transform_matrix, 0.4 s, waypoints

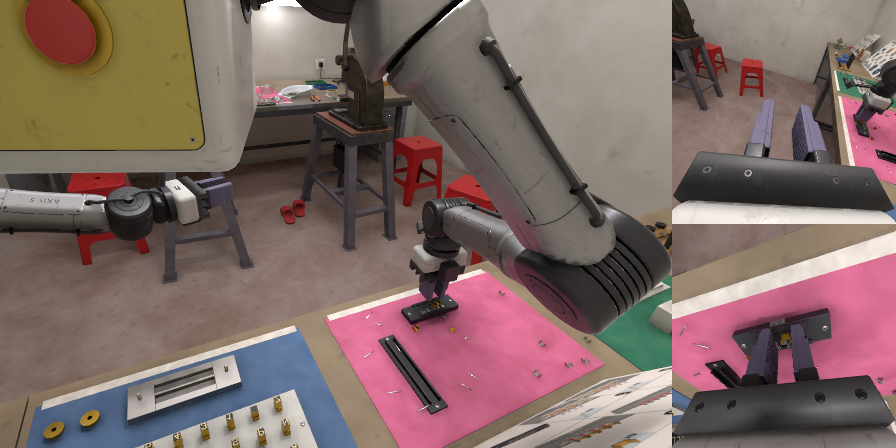R 241 -468 46, 0 0 -100, 23 -97 0, 18. L 372 -43 221, 55 -83 0, -83 -55 0, 24. Base. Camera -339 -189 554, 86 -11 -51, -10 -99 3
right matrix: 0.974 0.225 -0.002 0.241 0.225 -0.974 0.002 -0.468 -0.001 -0.003 -1.000 0.046; gripper: 0.018
left matrix: -0.002 -0.832 0.555 0.372 0.000 -0.555 -0.832 -0.043 1.000 -0.002 0.001 0.221; gripper: 0.024
base: 0.000 0.000 0.000

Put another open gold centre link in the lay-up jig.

right matrix: 0.997 -0.081 0.000 0.207 -0.081 -0.997 0.003 -0.482 0.000 -0.003 -1.000 0.054
left matrix: -0.002 -0.832 0.555 0.371 0.000 -0.555 -0.832 -0.043 1.000 -0.002 0.001 0.221
